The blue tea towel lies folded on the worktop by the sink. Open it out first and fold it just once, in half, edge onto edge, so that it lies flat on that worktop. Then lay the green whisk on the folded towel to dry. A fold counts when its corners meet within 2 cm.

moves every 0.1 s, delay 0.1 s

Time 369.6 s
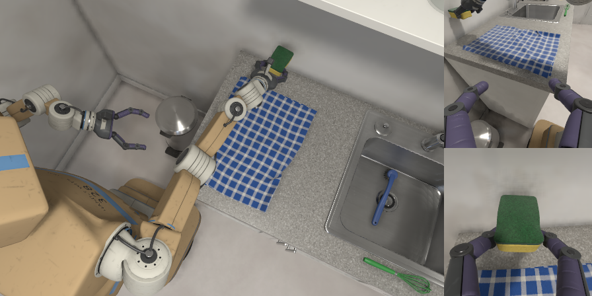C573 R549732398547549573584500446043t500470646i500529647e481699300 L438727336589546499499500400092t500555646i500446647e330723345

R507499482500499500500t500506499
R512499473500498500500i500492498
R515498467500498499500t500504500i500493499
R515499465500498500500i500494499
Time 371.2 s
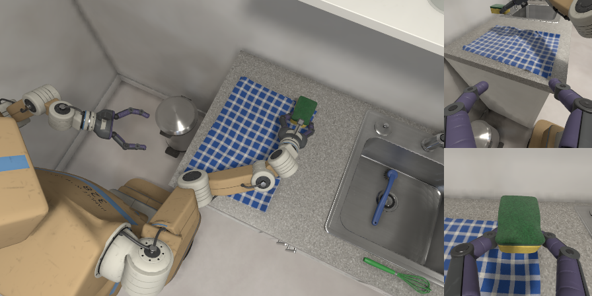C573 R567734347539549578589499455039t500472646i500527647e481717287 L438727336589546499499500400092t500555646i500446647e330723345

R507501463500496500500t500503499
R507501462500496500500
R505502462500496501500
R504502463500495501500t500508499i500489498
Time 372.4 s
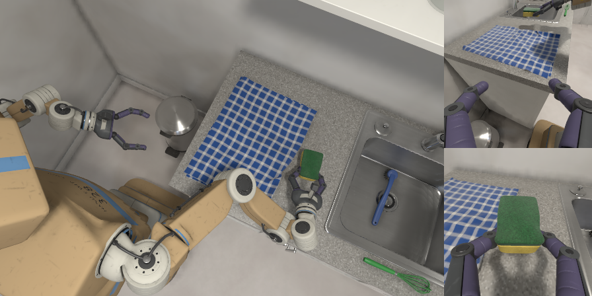C573 R572741302526548584596499471039t500472646i500527647e508696284 L438727336589546499499500400092t500555646i500446647e330723345

R490511465t500503499e504508490
R490513466499499501500i500495499e500515491
R491516467e495521490
R492520475t500506499i500491498
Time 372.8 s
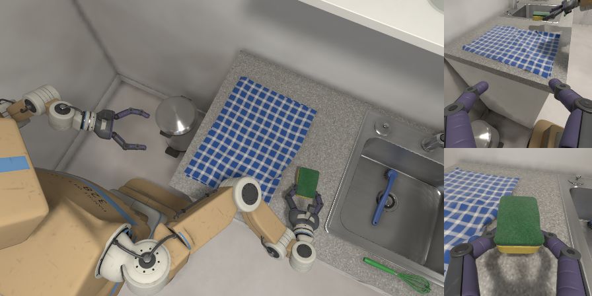C573 R569747288524549584596500473042t500470646i500529647e511699280 L438727336589546499499500400092t500555646i500446647e330723345

R493522483t500509498i500487497
R495522491i500486497
R497517497i500489498
R498509499t500505499i500492498
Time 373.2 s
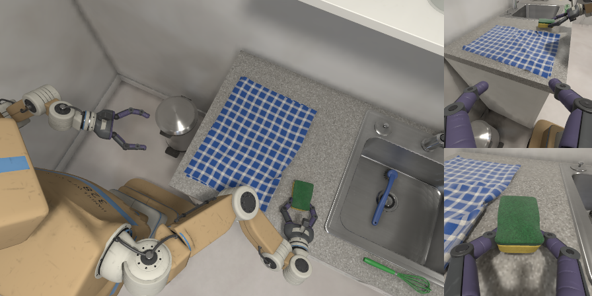C573 R567756280523549584596500474038t500472646i500527647e510706274 L438727335589546499499500400092t500555646i500446647e330723345

Rt500503500i500495499
hold
Rt500503500i500496499
hold
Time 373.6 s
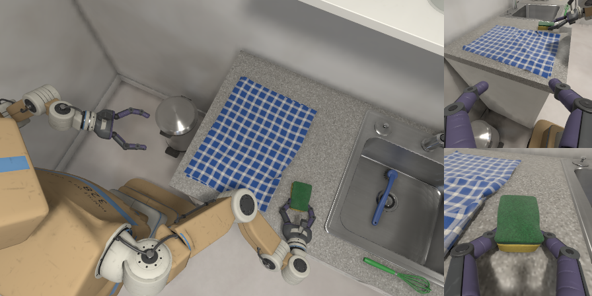C573 R567759280523549584596500474040t500471646i500527647e509707273 L438727336589546499499500400092t500555646i500446647e330722345

Rt500503499i500496499
R498497501
R498497502
Ri500494499
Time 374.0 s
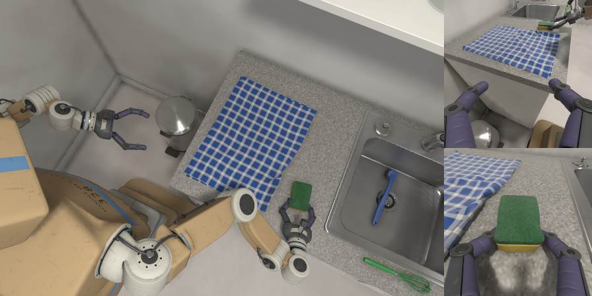C573 R567758280523549584596500474043t500470646i500529647e509707274 L438727336589546499499500400092t500555646i500446647e330723345

R499498500t500508499i500489498
Rt500511497i500484496
Ri500485496
Rt500507498i500489497
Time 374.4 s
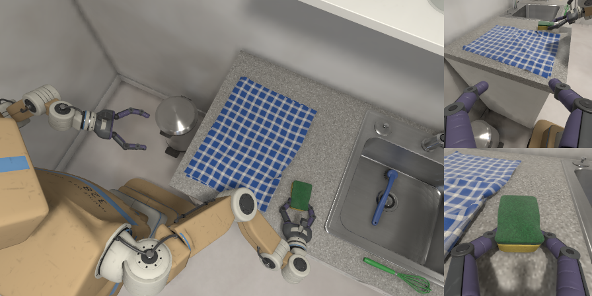C573 R567758280523549584596500474037t500473646i500526647e509707274 L438727336589546499499500400092t500555646i500446647e330723345

Rt500504500i500493499
Rt500503500i500494499
Rt500501500i500497500
Rt500495500i500505500
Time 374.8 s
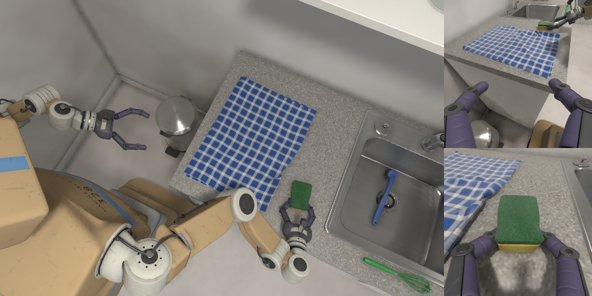C573 R567758280523549584596500474038t500472646i500527647e509707274 L438727336589546499499500400092t500555646i500446647e330723345

Rt500489500i500512500
Rt500489499i500512499
Rt500491499i500509499
Ri500506499
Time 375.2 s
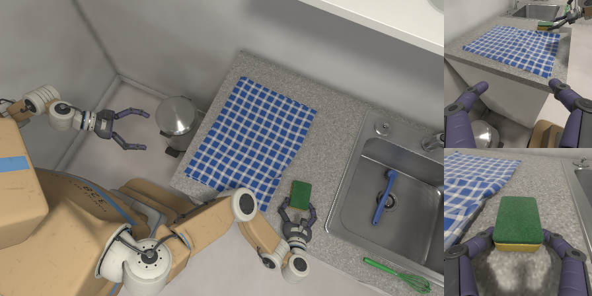C573 R567758280523549584596500474063t500460646i500539647e509707274 L438727336589546499499500400092t500555646i500446647e330723345

Rt500499500i500502500
Rt500498500i500503500
Rt500490500i500510500
hold
